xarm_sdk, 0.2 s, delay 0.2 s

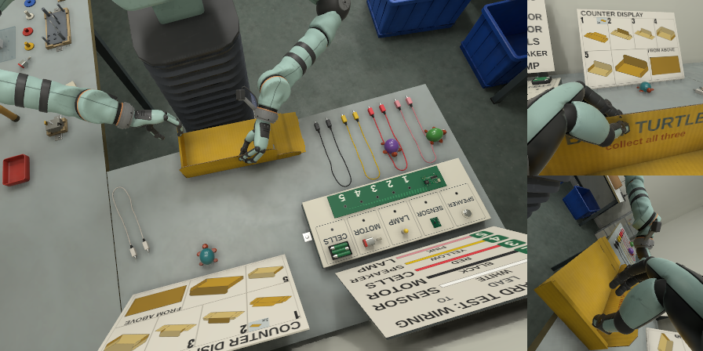R 361 -118 109, 25 18 -95, 4 98 19, 41, tips 13 13 105, 18 67 105, 3 66 105. L 477 61 82, 16 -72 -67, -99 -9 -14, 0, tips 15 -35 103, 18 -42 106, 4 -43 105. Base. Camera 816 71 853, -33 4 -94, 27 96 -6
right.set_servo_cartesian([360.9, -117.9, 109.1, 168.6, 13.6, 174.9])
right.set_gripper_position(429)
right.move_thumb(12.9, 13.4, 104.6)
right.move_index(17.7, 67.2, 105.3)
right.move_middle(3.2, 66.1, 105.4)
left.set_servo_cartesian([476.8, 60.9, 82.0, -168.4, -46.5, -93.5])
left.set_gripper_position(0)
left.move_thumb(15.5, -35.1, 102.9)
left.move_index(18.3, -42.5, 105.6)
left.move_middle(4.1, -42.7, 105.0)
base.move(0.0, 0.0, 0.0)

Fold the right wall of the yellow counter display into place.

right.set_servo_cartesian([379.9, -100.4, 120.1, 162.6, 5.0, 162.2])
right.set_gripper_position(419)
right.move_thumb(12.5, 13.4, 103.8)
right.move_index(17.8, 65.5, 105.5)
right.move_middle(3.2, 66.3, 105.9)
left.set_servo_cartesian([476.5, 60.0, 74.7, -168.9, -46.2, -93.0])
left.move_thumb(19.1, -69.7, 79.4)
left.move_index(13.7, -13.3, 87.2)
left.move_middle(4.5, -29.9, 96.8)
base.move(0.0, -0.1, 0.0)
